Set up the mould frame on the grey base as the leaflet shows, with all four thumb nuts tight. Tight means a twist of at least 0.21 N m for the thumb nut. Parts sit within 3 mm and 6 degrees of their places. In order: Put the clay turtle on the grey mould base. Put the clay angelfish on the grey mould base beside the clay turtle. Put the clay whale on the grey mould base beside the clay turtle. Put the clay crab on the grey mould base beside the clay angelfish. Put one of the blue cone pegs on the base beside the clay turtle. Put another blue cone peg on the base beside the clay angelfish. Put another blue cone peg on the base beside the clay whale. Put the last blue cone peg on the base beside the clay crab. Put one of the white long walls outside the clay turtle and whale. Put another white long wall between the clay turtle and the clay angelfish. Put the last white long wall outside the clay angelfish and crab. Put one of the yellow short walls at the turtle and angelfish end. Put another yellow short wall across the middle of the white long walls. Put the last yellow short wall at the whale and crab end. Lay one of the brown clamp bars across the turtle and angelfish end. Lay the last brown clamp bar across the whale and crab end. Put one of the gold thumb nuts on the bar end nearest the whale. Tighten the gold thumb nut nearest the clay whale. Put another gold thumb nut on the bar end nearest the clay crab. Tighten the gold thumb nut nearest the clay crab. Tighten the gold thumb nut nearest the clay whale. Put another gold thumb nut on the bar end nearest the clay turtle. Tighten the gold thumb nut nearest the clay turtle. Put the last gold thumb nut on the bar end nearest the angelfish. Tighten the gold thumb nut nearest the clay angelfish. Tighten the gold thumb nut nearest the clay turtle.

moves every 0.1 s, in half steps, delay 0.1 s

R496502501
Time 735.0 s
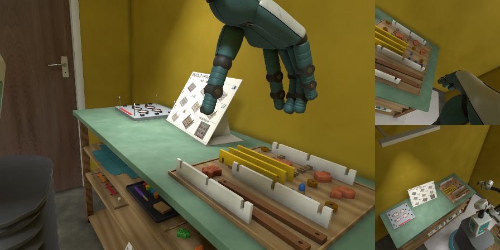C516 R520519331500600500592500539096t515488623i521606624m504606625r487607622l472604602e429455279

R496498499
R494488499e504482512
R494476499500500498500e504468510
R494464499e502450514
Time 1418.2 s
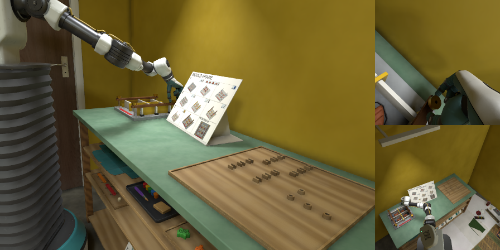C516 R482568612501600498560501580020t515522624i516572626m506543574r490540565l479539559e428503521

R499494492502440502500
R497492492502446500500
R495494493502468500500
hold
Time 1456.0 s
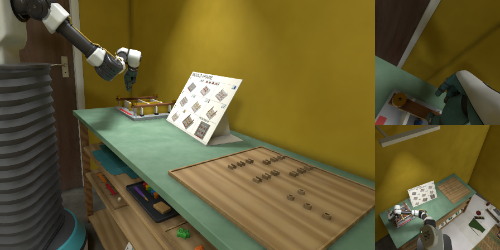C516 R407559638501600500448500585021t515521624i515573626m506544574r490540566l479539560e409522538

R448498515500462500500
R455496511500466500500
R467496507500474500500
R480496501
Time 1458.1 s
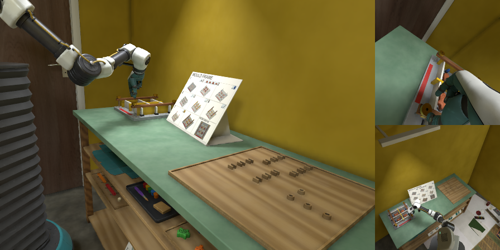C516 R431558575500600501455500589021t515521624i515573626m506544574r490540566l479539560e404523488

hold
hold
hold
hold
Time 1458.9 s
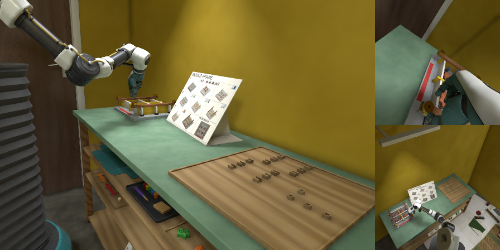C516 R430558576501600500455500589021t515521624i515573626m506544574r490540566l479539560e404523487

R503526508
R503524508500498502500
hold
hold
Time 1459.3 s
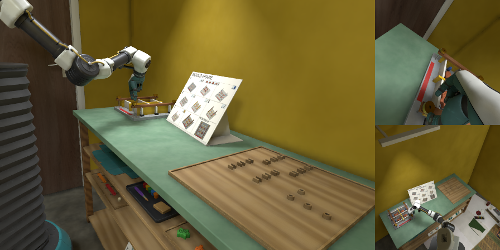C516 R431562577500600500454500589021t515521624i515573626m506544574r490540566l479539560e402523490

hold
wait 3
R506504497
R508506497
hold
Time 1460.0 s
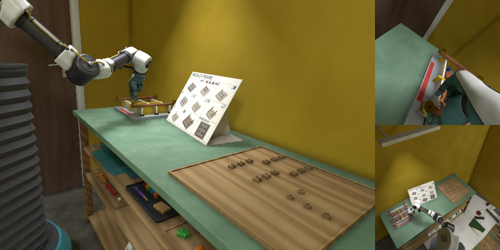C516 R431562577500600500454500589021t515521624i515573626m506544574r490540566l479539560e402523490

hold
hold
R499514494
R499528492
R499534494
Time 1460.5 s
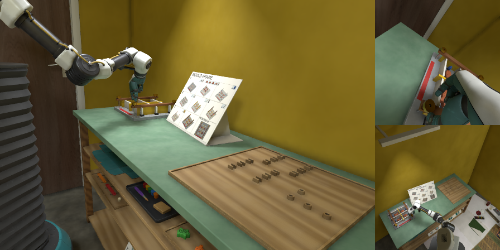C516 R431565577500600500454500589021t515521624i515573626m506544574r490540566l479539560e402524490

R501526496
R501516496
hold
hold
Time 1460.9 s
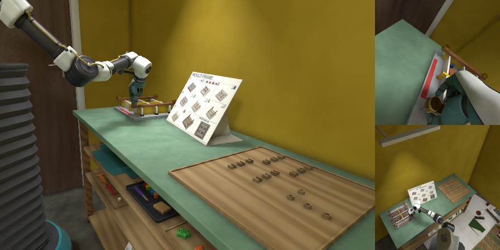C516 R431568576500600500454500589021t515521624i515573626m506544574r490540566l479539560e401525490

hold
R502502500t500504501i500494500
hold
R502500500500502500500t500504500i500493500
Rt500506500i500494500
Rt500506500i500493500
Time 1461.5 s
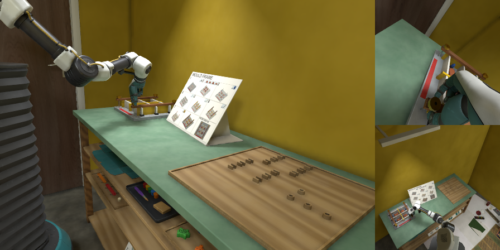C516 R431568577500600500454500589013t515526625i515566626m506544574r490540566l479539560e401525490

Rt500501499i500497499
Rt502514496i503484495m500500499r500500499l500500499
Rt503528490i505471488m500500497r500500497l501500497
Rt504537484i507462481
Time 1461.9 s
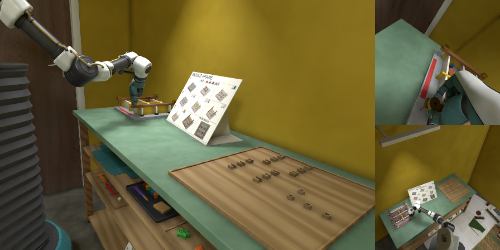C516 R431568577500600500454500589010t515528624i519564626m506544572r490540564l479539558e401525490

Rm500500497r500500497l501501497
R499502496t506537483i504462480m500500497r500500497l501501497
Ri506463481m500500497
R502502498500506500500m500500497r500500497l500500498
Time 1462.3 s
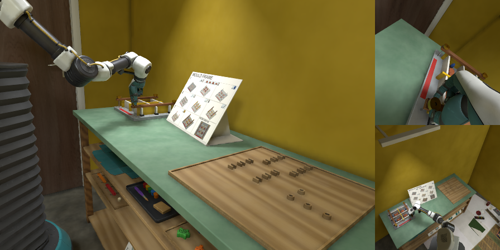C516 R431568577500600500454500589010t513529624i516564626m506544569r490540561l479540555e401525490

R502502498500538500500
R502502498500576498500m500500497r500501497l500500498
R501502496500600498500
R502502498500608500500t507536483m500500497l500501498
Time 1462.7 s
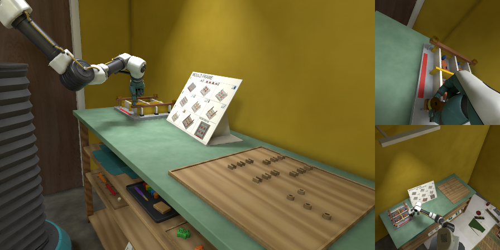C516 R431568577500600499504501600009t513529624i515564626m506544565r490541558l479540552e396530483

R502502498502610500500
R501502496500612500500t508536483m500501498r500501499l500501499
R501502496500614498500
R502502498498614498500
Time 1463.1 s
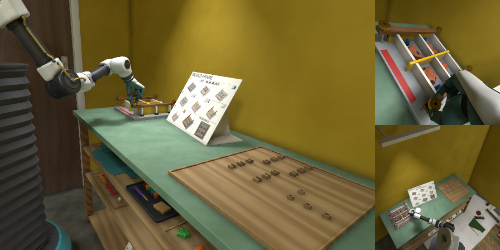C516 R431568577500600500573500569010t515529624i515564626m506545563r490542557l478541551e381538487

R500502498498614498500r499501499l500501499
R500502498498614500500
R499502496498616500500
R500502498498614500500
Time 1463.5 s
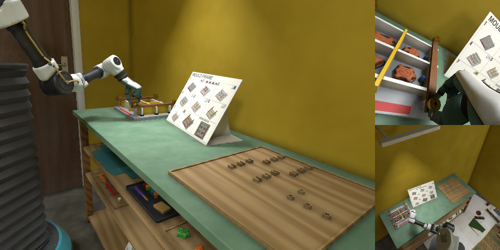C516 R431568577499600501600501508010t515529624i515564626m506545563r490542556l478542551e371536503

R500502498498584498500
R500502498498542498500
hold
hold
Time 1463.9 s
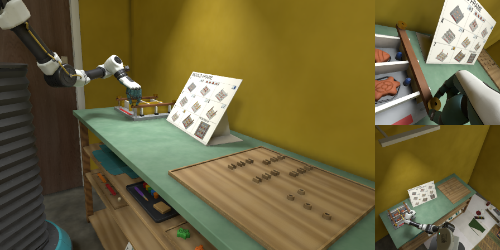C516 R431568577501600500596499471010t514529624i515564626m506545563r490542556l478542550e370531513

hold
hold
R499502496
R497502496
hold
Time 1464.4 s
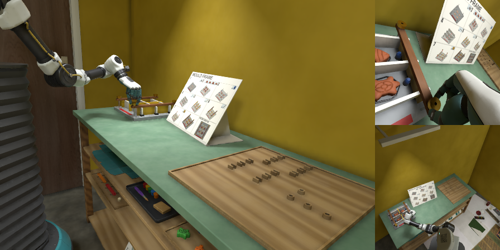C516 R431568577501600500596499471010t515529624i515564626m506545563r490542556l478542550e369531513

hold
R500504498500544502500
R500504498500584502500
R498504498500596502500
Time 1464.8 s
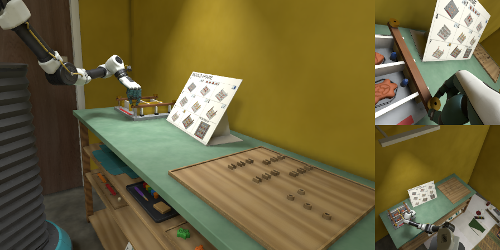C516 R431568577500600500584500446010t515529624i515564626m506545563r490542556l478542550e371526519

R498504498500584500500
R500504498500572500500
R497502496500548502500
hold
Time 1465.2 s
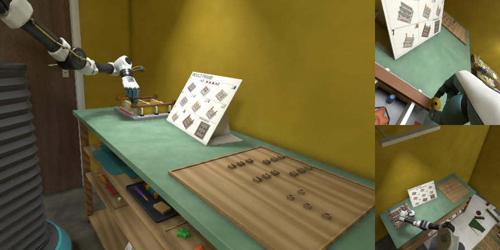C516 R431568577500600499550499413010t514529624i515564626m506545563r490542556l478542550e375511531

hold
hold
R499504496500508500500
R499504496500514500500
